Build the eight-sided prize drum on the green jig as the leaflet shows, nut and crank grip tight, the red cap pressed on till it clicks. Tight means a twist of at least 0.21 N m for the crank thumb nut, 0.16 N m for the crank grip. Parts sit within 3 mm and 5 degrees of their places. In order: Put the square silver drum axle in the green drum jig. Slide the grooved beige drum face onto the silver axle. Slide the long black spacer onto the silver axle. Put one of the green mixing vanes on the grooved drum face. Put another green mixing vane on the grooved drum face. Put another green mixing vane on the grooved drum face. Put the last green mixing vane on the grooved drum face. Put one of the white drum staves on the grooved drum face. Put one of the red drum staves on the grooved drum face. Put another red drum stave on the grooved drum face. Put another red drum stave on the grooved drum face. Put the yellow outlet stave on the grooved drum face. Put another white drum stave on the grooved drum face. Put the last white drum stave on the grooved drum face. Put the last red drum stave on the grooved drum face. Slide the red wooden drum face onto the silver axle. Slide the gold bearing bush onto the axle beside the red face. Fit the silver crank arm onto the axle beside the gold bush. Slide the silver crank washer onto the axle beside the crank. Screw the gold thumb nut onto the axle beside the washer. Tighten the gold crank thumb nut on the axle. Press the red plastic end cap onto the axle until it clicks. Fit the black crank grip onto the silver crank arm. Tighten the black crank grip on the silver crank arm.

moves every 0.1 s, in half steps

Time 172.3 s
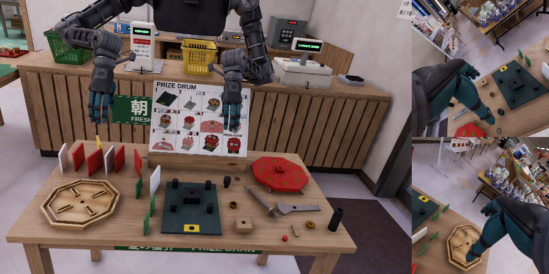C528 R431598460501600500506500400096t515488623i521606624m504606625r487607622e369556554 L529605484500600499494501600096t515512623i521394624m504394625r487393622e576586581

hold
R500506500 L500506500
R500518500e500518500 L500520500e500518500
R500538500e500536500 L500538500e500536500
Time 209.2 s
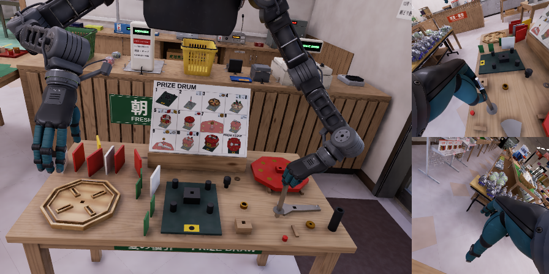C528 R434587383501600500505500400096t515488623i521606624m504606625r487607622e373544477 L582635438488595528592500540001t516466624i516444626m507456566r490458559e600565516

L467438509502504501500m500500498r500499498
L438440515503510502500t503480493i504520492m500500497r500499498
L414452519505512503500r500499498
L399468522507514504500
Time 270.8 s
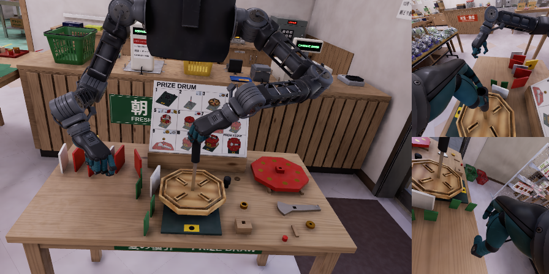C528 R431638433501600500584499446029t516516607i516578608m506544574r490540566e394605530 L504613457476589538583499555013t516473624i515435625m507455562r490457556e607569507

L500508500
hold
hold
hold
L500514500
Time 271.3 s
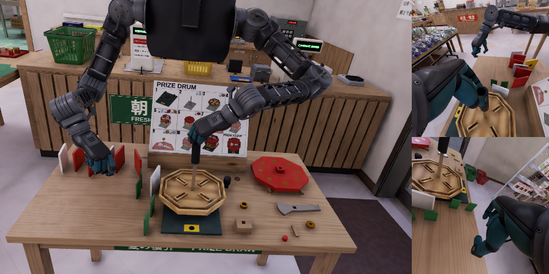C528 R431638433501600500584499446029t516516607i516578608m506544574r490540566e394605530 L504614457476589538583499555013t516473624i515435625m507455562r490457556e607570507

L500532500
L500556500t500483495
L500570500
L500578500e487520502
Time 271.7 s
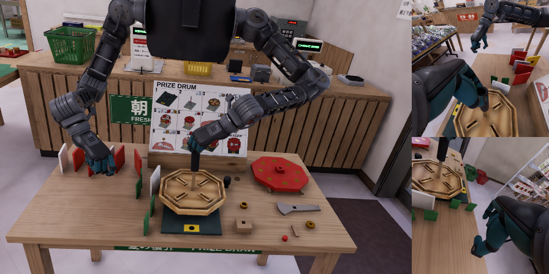C528 R431638433501600500584499446029t516516607i516578608m506544574r490540566e394605530 L505624457476589538583499555013t516473624i515435625m507455562r490457556e606573508

L500578500
L501576498498500499500
L499572502
L497556501
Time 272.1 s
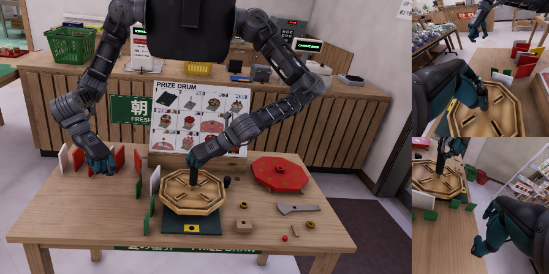C528 R431638433501600500584499446029t516516607i516578608m506544574r490540566e394605530 L505639457476589538584499555013t515473624i515435625m507455562r490457556e603578509

L500538500
L499526497
L500520500
hold
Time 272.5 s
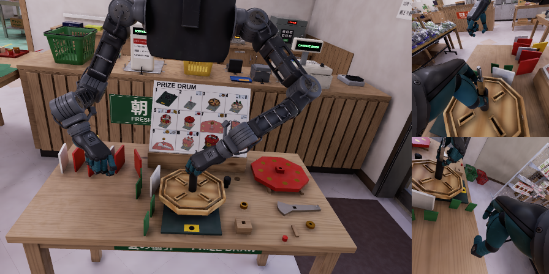C528 R431638433501600500584499446029t516516607i516578608m506544574r490540566e394605530 L505645457476589538584500555014t516474624i516436625m507455562r490457556e601580509

L499508502
L499508502
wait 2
L501504503
L502498501i502514496
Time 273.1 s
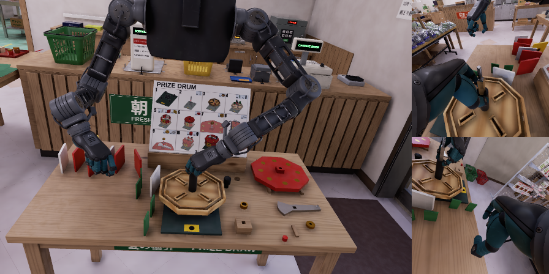C528 R431638433501600500584499446029t516516607i516578608m506544574r490540566e394605530 L505645457476589538584500555014t516474624i516436625m507455562r490457556e601580509

L502494501497498501500
L500492500
hold
hold
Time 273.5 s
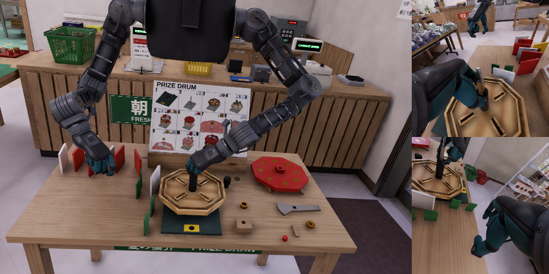C528 R431638433501600500584499446029t516516607i516578608m506544574r490540566e394605530 L505644457475590536583500556014t515474624i516435625m507455562r490457556e602580510

hold
L500502500
L502506501501502503500
L500508500
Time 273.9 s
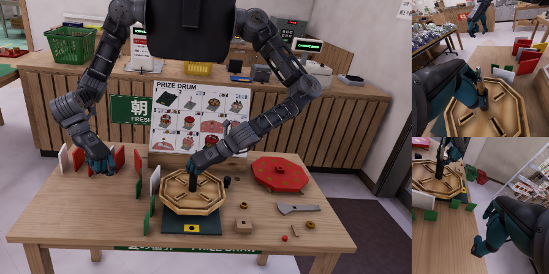C528 R431638433501600500584499446029t516516607i516578608m506544574r490540566e394605530 L505645457475590537584501555014t515474624i516435625m507455562r490457556e602580510

L500510500
hold
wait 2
L500502500
L500498500
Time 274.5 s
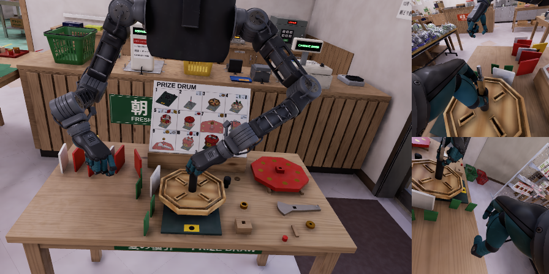C528 R431638433501600500584499446029t516516607i516578608m506544574r490540566e394605530 L505645457474589537584501555014t516474624i516435625m507455562r490457556e601580510

L500494500
L500492500
hold
hold
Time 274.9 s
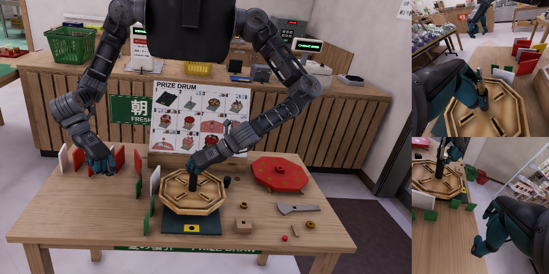C528 R431638433501600500584499446029t516516607i516578608m506544574r490540566e394605530 L505644457475589537584501555014t515474624i516435625m507455562r490457556e602580510

hold
L500502500
L500506500
L500510500
L500510500
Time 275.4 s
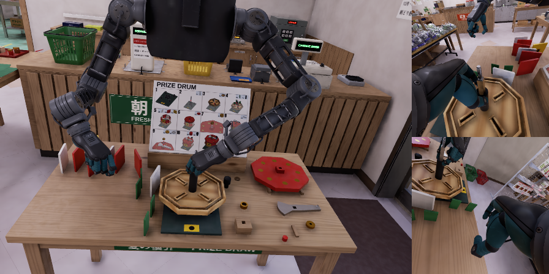C528 R431638433501600500584499446029t516516607i516578608m506544574r490540566e394605530 L505645457474589537584501555014t515474624i516435625m507455562r490457556e601580510

hold
hold
Lt501487497i501512497
Lt500495499i500504499
Lt500501500i500499500
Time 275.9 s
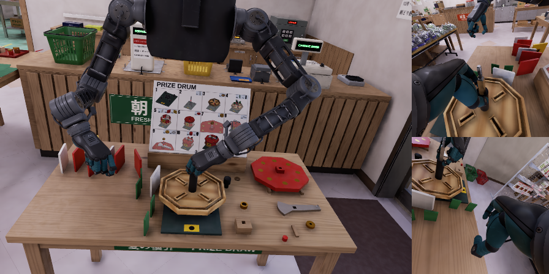C528 R431638433501600500584499446029t516516607i516578608m506544574r490540566e394605530 L505645457474589537584501555015t516475624i515435625m507455562r490457556e601580510

Lt500503500i501497500
Lt500505500i501495500
Lt499510500i500488500m500501505r500502504
Lt499507500i499490500m500502507r500501505
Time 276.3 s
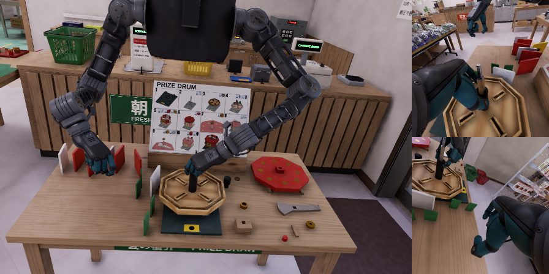C528 R431638433501600500584499446029t516516607i516578608m506544574r490540566e394605530 L505646457475589537584501555026t515482624i516426625m507456565r490458558e601581510

Li499494500m500502507r500501505
Lm500500506r500501505
Lm500500505r500501504
L501498498r500501504
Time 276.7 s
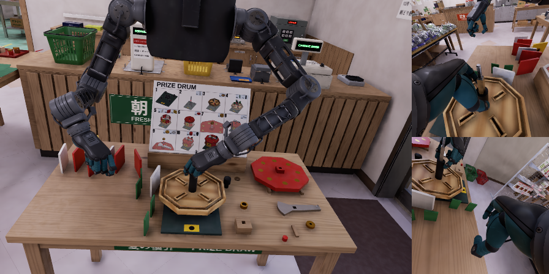C528 R431638433501600500584499446029t516516607i516578608m506544574r490540566e394605530 L505646457475589537584501555030t515484624i515423625m507457573r490459564e601581510

L505490491
L510480483
L517466475
L523454472
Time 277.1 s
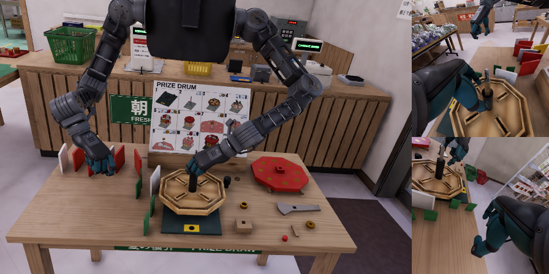C528 R431638433501600500584499446029t516516607i516578608m506544574r490540566e394605530 L507642454475589537584501555030t515484624i515423625m507457574r490459566e602579509

L536450477498498499500
L556454487495494497500
L583466493489486491500e559452534
L602476493485482486500
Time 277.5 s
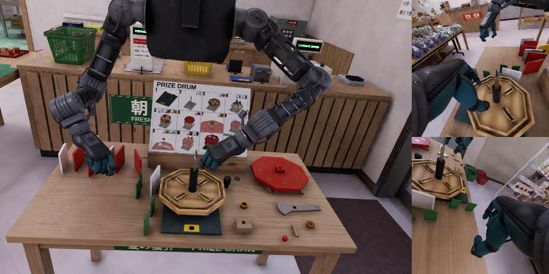C528 R431638433501600500584499446029t516516607i516578608m506544574r490540566e394605530 L520632450476592530580501560030t515484624i515423625m507457574r490459566e610572513

L612486491483478485500
L612490491483478485500
L613494492484478484500
L613496490484478484500
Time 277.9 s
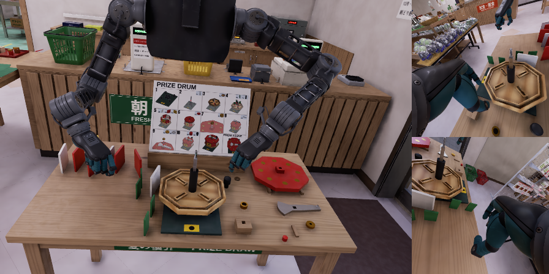C528 R431638433501600500584499446029t516516607i516578608m506544574r490540566e393605530 L544630448483597516570501572030t515484624i515423625m507457574r490459566e621561524

L614500488485478482500
L613502490485480482500
L611504489486480480500
L610510490486480480500
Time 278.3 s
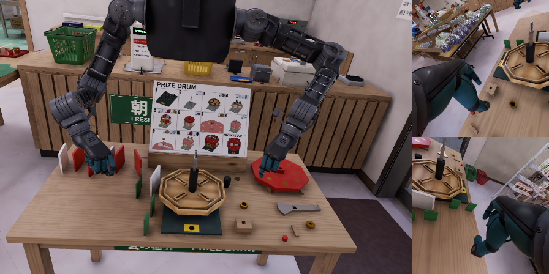C528 R431638433501600500584499446029t516516607i516578608m506544574r490540566e393605530 L564631446493600505560500580030t515484624i515423625m507457574r490459566e627552534

L604516489490484485500
L591524491494488490500
L561528492
L530530497
